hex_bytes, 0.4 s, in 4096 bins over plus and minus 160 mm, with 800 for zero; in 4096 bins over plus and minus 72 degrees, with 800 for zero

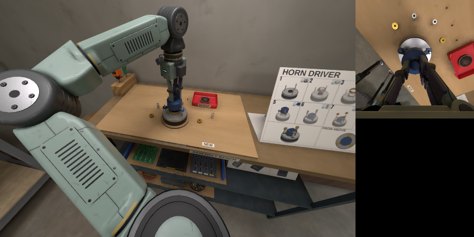R -15 289 431, 0 100 0, 67 0 75, 22. Base. Camera 437, 0 70 71, 100 0 0

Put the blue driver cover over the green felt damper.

7FF80087E800800800E5F800800800
